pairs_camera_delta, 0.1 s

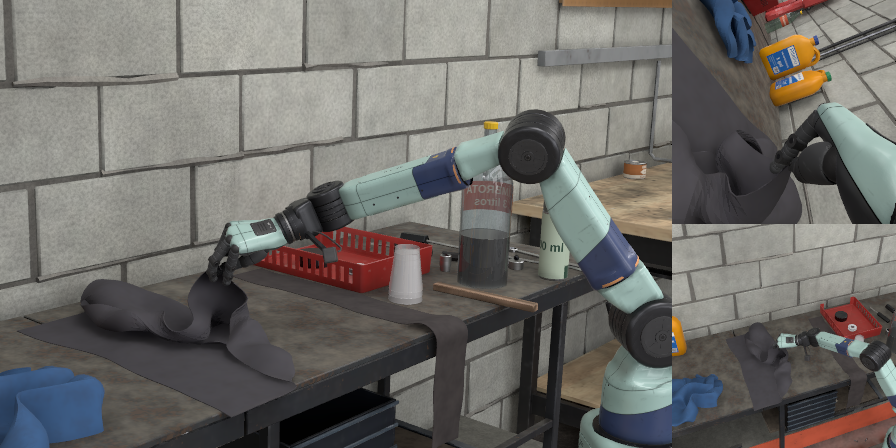R -205 97 1840, -61 71 35, -68 -25 -69, 0, tips -2 52 119, 19 35 119, 8 55 128, -10 43 56, -22 42 51. Camera 1524, 2 -98 -22

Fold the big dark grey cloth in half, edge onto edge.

position x=+45 y=-41 z=-13 rotation rx=-5.0 ry=-1.9 rz=+8.1 thumb thumb_x=+22 thumb_y=+32 thumb_z=-18 index index_x=-2 index_y=-5 index_z=-4 middle middle_x=-4 middle_y=-25 middle_z=-15 ring ring_x=+0 ring_y=+0 ring_z=+0 little little_x=+1 little_y=+0 little_z=+0
